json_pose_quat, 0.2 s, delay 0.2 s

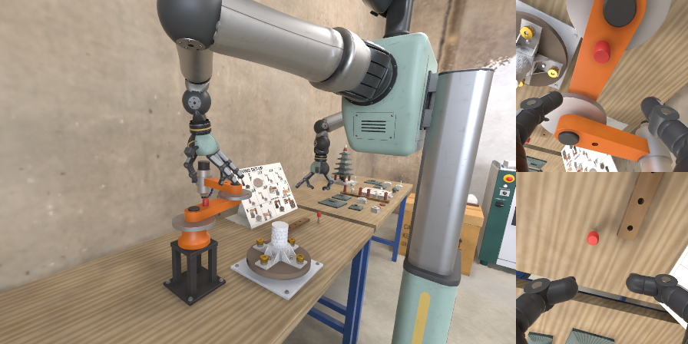R 392 -325 182, 0 0 -100, 93 37 0, 39, tips 0 -29 129, 23 102 129, 0 28 131, -23 103 129. L 459 325 323, 7 -21 -97, 92 39 -2, 72, tips 0 46 145, 23 -102 129, 0 -44 147, -23 -103 129. Base. Camera -125 801 496, 62 -76 -19, -77 -63 4
{"right": {"position": [0.392, -0.325, 0.182], "rotation": [0.001, 0.562, 0.827, -0.001], "gripper": 0.039, "thumb": [0.000, -0.029, 0.129], "index": [0.023, 0.102, 0.129], "middle": [0.000, 0.028, 0.131], "ring": [-0.023, 0.103, 0.129]}, "left": {"position": [0.459, 0.325, 0.323], "rotation": [0.089, 0.550, 0.828, -0.069], "gripper": 0.072, "thumb": [0.000, 0.046, 0.145], "index": [0.023, -0.102, 0.129], "middle": [0.000, -0.044, 0.147], "ring": [-0.023, -0.103, 0.129]}, "base": [0.000, 0.000, 0.000]}

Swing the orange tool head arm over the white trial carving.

{"right": {"position": [0.393, -0.326, 0.181], "rotation": [0.000, 0.562, 0.827, -0.001], "thumb": [0.000, -0.030, 0.129], "index": [0.023, 0.102, 0.130]}, "left": {"position": [0.493, 0.276, 0.346], "rotation": [0.065, 0.367, 0.927, -0.033], "gripper": 0.073, "ring": [-0.023, -0.102, 0.129]}}
